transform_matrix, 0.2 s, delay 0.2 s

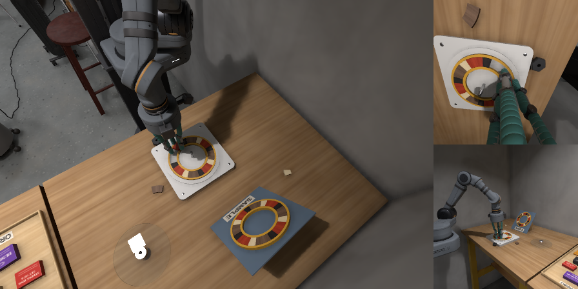R 449 -75 43, 10 3 -99, -66 -75 -9, 26. Base. Camera 785 -159 681, -37 28 -89, 57 82 2
matrix: 0.748 -0.656 0.099 0.449 -0.661 -0.749 0.032 -0.075 0.053 -0.089 -0.995 0.043; gripper: 0.026
base: 0.000 0.000 0.000

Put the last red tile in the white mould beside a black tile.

matrix: 0.739 -0.668 0.086 0.445 -0.672 -0.740 0.029 -0.075 0.045 -0.079 -0.996 0.040; gripper: 0.022
